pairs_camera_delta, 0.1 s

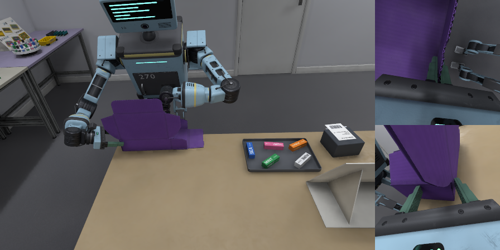R -326 64 1152, 90 6 42, 30 63 -72, 72. L -166 11 1274, -32 77 56, 1 -59 81, 3. Base. Camera 782, -6 -80 -60

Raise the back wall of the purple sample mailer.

R: position x=+2 y=+2 z=-5 rotation rx=+1.6 ry=-1.1 rz=+0.1 grip=-1 | L: position x=+0 y=+1 z=+0 rotation rx=+0.2 ry=+0.0 rz=-0.1 grip=-3
